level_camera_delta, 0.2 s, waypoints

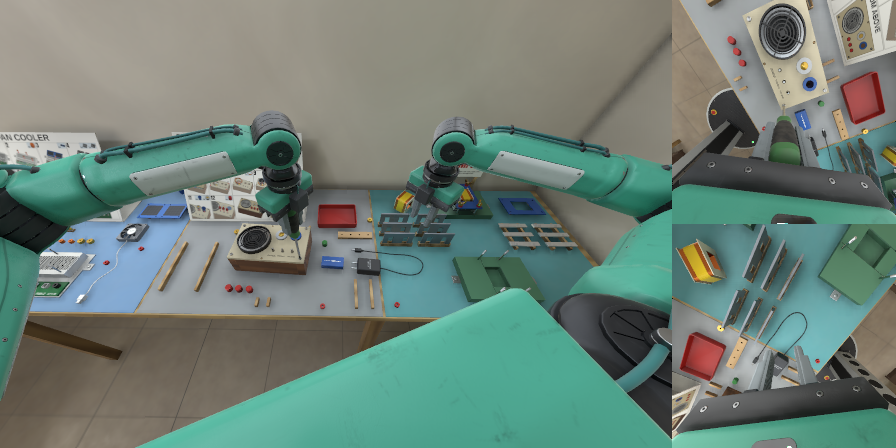R 221 426 397, 0 100 -1, 64 0 -77, 30. L -101 391 341, -2 100 1, 59 0 81, 29. Base. Head -20 49. Camera 614, 0 75 66, 100 0 0

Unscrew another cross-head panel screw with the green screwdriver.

R500500500 L500494500500480500471 B500500500 E500500
